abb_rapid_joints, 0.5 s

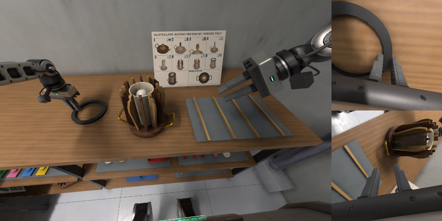R joints 97 84 -89 121 -54 63 44, 374 -217 206, 16 69 -71, 16 69 71, 31. L joints 96 44 -123 54 -68 69 -7, 549 414 21, 0 0 -100, 21 98 0, 17. Torso joints 420. Base. Head -5 48. Camera 119 -7 431, 67 -6 -74, -9 -100 0
T_ROB_R: MoveAbsJ [96.7,83.9,-88.8,120.6,-54.4,62.8,43.8], vmax, fine, tool0;
T_ROB_R: g_MoveTo 30.8;
T_ROB_L: MoveAbsJ [95.7,44.0,-123.4,53.9,-68.4,69.2,-7.3], vmax, fine, tool0;
T_ROB_L: g_MoveTo 16.7;
Set_torso [419.5];
Set_base [0.0,0.0,0.0];
Set_head [-5.1,47.9];

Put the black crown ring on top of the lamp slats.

T_ROB_R: MoveAbsJ [96.9,83.7,-87.3,120.3,-53.9,64.0,44.6], vmax, fine, tool0;
T_ROB_L: MoveAbsJ [97.4,44.5,-123.5,54.9,-68.6,70.5,-6.9], vmax, fine, tool0;
T_ROB_L: g_MoveTo 0.0;
Set_torso [411.6];
Set_base [0.1,0.0,0.0];
